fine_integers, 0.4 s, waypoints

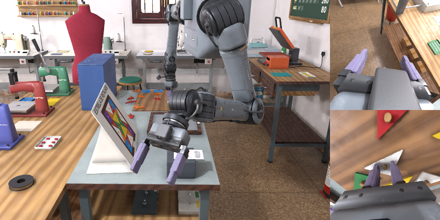R 46 -711 869, 0 0 -100, -45 -90 0, 30. L 306 563 1096, 49 59 -64, 77 -64 0, 94. Base. Camera 372 1196 1489, -14 -93 -34, -99 15 0
4613,-71123,86940,-30568,7178,31,2991,30606,56307,109560,-23218,-10861,-10840,9400,0,0,0

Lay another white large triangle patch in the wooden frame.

4600,-71109,86992,-30635,7194,11,0,30622,56289,109475,-23218,-10861,-10839,9400,61,0,0
